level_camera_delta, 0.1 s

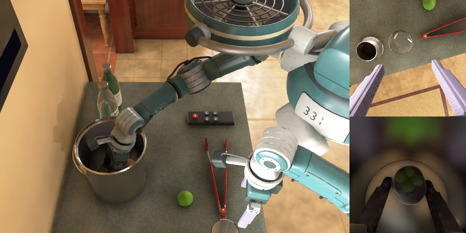R -197 908 538, -37 92 -15, -31 3 95, 54. L 152 698 348, -6 99 8, 18 -7 98, 80. Camera 946, 0 76 65, 100 0 0

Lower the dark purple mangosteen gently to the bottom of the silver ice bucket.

R500503500500500500495 L500500500
